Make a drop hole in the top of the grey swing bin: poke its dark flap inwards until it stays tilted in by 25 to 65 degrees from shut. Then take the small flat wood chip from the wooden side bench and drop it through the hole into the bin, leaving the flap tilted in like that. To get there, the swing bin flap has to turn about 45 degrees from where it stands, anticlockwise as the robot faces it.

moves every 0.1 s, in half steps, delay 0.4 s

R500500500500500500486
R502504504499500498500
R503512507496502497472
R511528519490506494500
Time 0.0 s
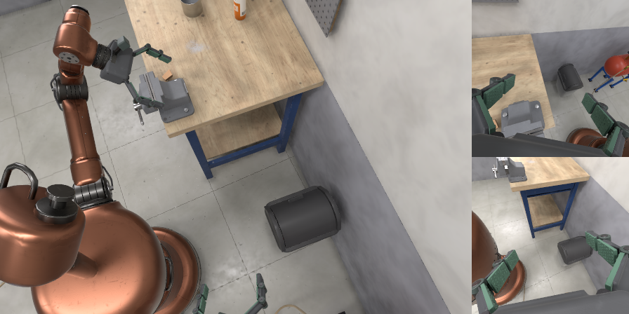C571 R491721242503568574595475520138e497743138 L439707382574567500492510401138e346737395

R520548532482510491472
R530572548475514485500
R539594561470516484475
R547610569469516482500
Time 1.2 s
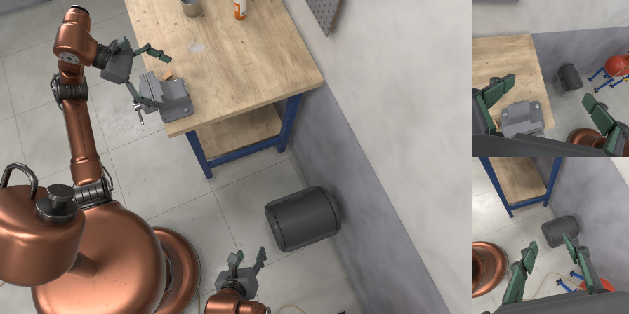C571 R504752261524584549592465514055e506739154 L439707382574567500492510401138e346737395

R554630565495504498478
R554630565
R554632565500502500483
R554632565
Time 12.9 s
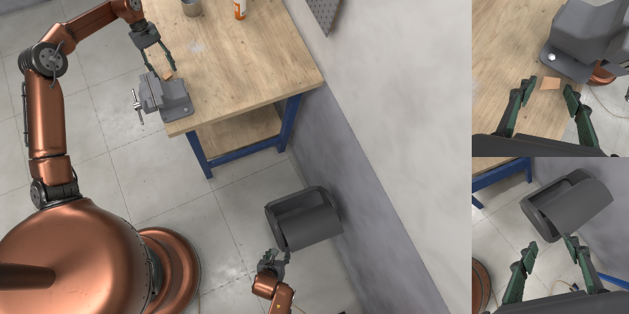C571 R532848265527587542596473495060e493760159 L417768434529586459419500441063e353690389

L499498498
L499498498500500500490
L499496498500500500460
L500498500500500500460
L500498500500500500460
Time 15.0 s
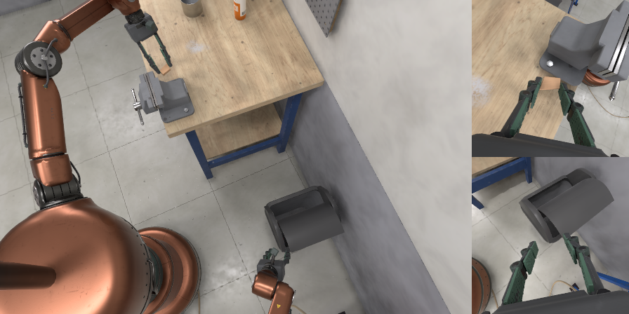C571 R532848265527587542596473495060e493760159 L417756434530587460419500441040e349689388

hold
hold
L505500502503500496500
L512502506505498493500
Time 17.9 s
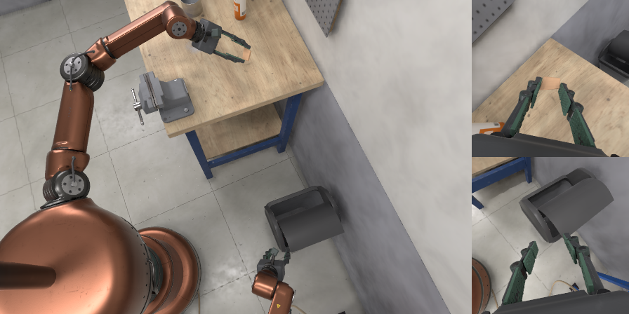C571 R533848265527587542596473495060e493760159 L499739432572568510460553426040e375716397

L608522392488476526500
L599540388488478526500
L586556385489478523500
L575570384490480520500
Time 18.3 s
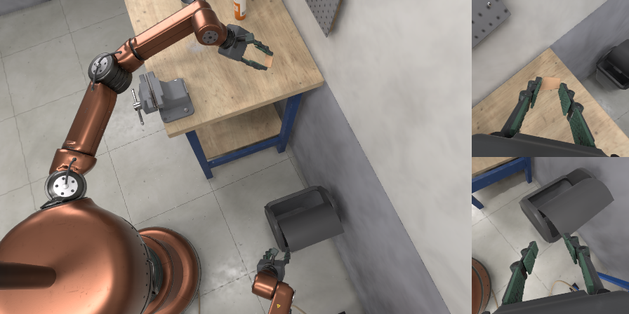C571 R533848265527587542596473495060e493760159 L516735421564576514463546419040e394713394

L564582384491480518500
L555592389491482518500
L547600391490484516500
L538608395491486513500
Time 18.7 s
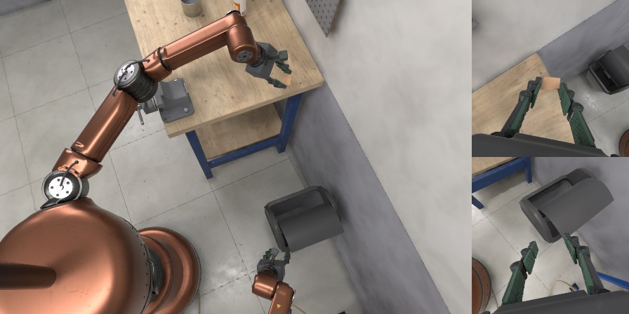C571 R533848265527587542596473495060e493760159 L534741402549586515469534411040e420710381

L533614398492488511500
L525620401494488510500
L522622403495488507500
L516624405495490507500
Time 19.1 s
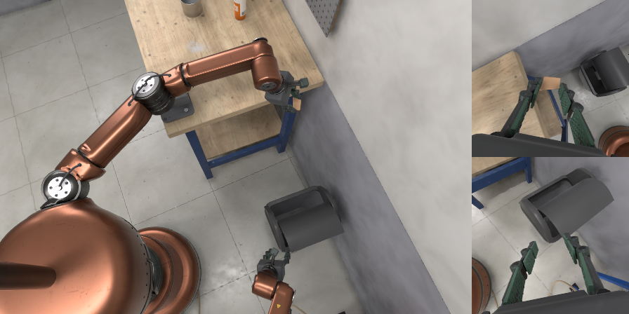C571 R533848265527587542596473495060e493760159 L542755385539591515474527407040e432714372

L511628408495490504500
L506628412495492503500
L503632414496492502500
L502632417496492500500
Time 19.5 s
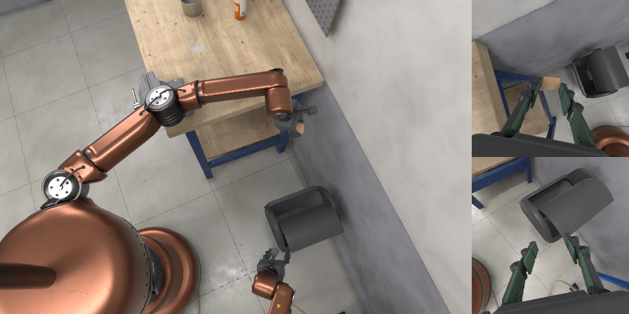C571 R533848265527587542596473495060e493760159 L546774370534593515479523405040e439722366

L498634419497492499500
L496636422497494499500
L494636423498494496500
L491638427498494496500
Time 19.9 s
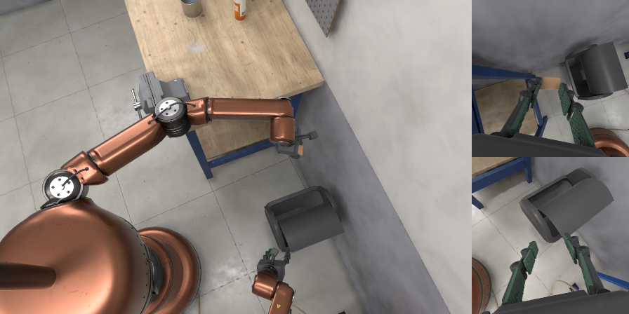C571 R533848265527587542596473495060e493760159 L548794357531594514484520403040e442731362

L489638427497494495500
L487638428499494494500
L487640431498494492500
L486640434499496489500
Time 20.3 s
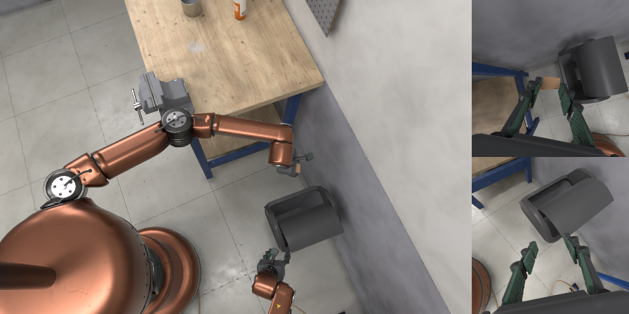C571 R533848265527587542596473495060e493760159 L547812346531594514487519403040e443739358

L485640436501496488500
L483640437500496487500
L484632443499496485500
L485618452501496484500
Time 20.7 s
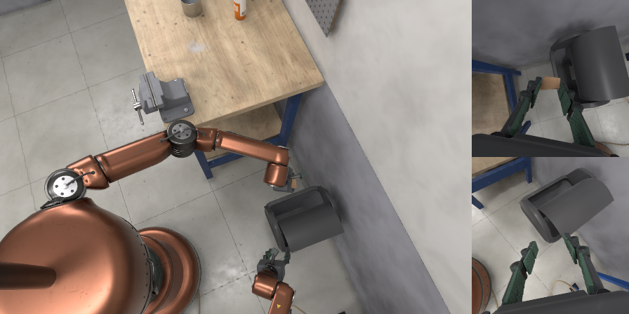C571 R533848265527587542596473495060e493760159 L545836334533593515491519402040e444753351

L486602462501496484500
L489588468501496484500
L490572476501496484500
L492554484501498484500
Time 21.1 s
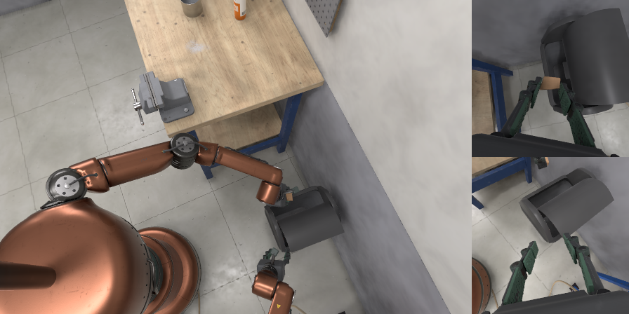C571 R533848265527587542596473495060e493760159 L543857324539591516495519402040e443764344

L495534489500498487500
L497518495
hold
hold
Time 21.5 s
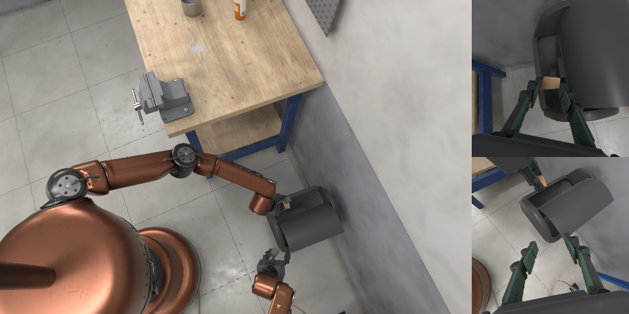C571 R533848265527587542596473495060e493760159 L541871319546587517499520402040e441771339

hold
hold
L500498500500500500521
hold
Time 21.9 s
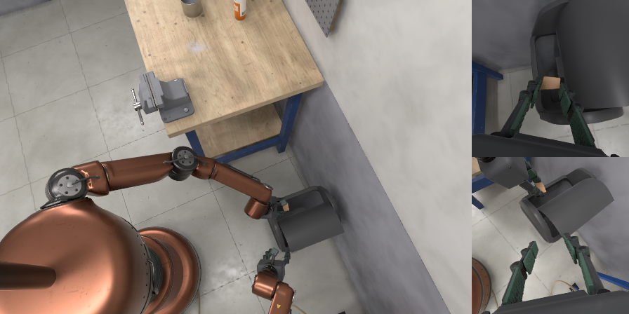C571 R533848265527587542596473495060e493760159 L541874318550585517500520402040e440772338

hold
hold
hold
hold
L499496503
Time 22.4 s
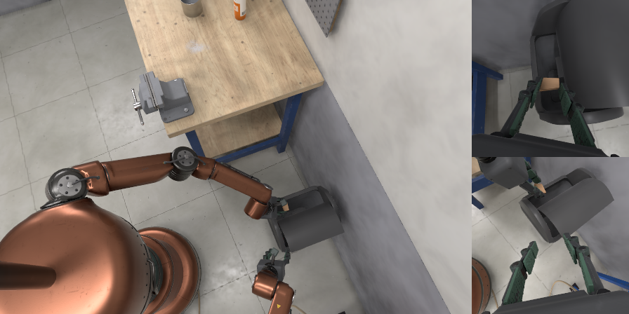C571 R533848265527587542596473495060e493760159 L541874318550585517500520402044e440772338

L499486503e495500509
L498466501e495492522
L499440498
L498412492
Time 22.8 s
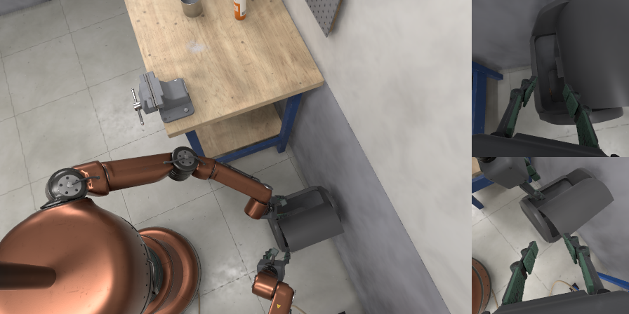C571 R533848265527587542596473495060e493760159 L541874318550585517500520402061e440772338

L493386481
L489376472
L484380468
L485398469
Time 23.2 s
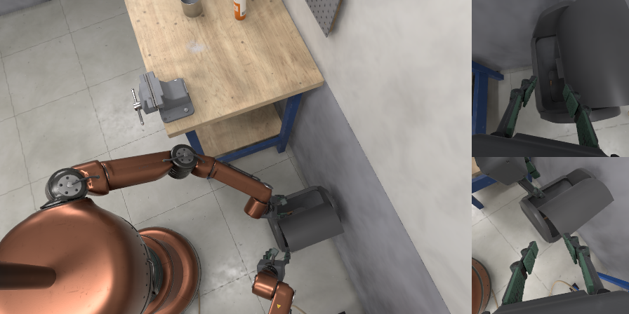C571 R533848265527587542596473495060e493760159 L541871319550585517500520402061e440771341

L489426477
L494452483
L496474491
hold
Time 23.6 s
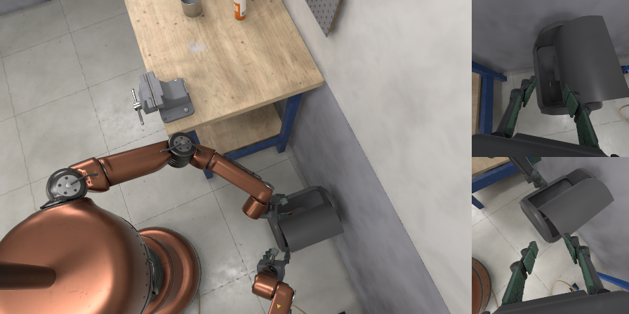C571 R532848265527587542596473495060e493760159 L540853315551585517500520402061e440764349

hold
hold
hold
L500500500
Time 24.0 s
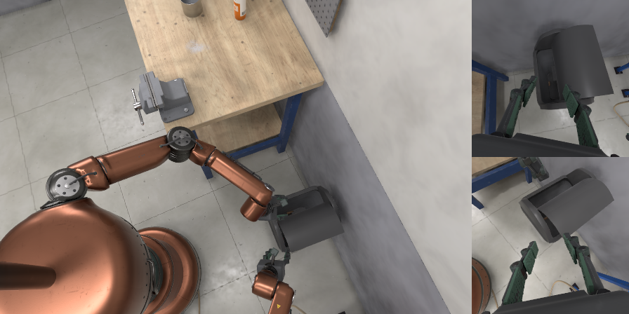C571 R533848265527587542596473495060e493760159 L538843312550585517500520402061e440759352

hold
hold
hold
hold
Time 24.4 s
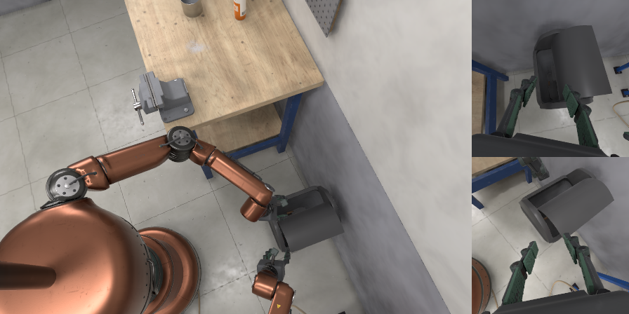C571 R533848265527587542596473495060e493760159 L538843312550585517500520402061e440759352

hold
hold
hold
hold
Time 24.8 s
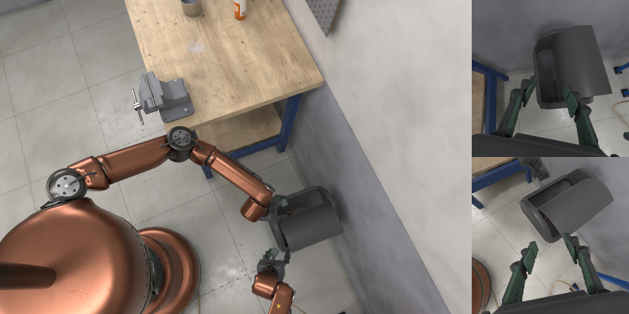C571 R533848265527587542596473495060e493760159 L538843312550585517500520402061e440759352

hold
hold
hold
hold
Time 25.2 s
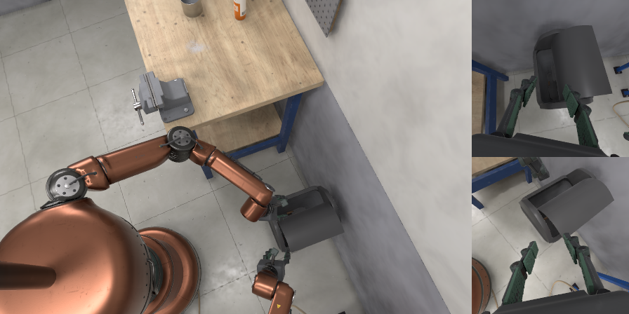C571 R533848265527587542596473495060e493760159 L538843312550585517500520402061e440759352

done
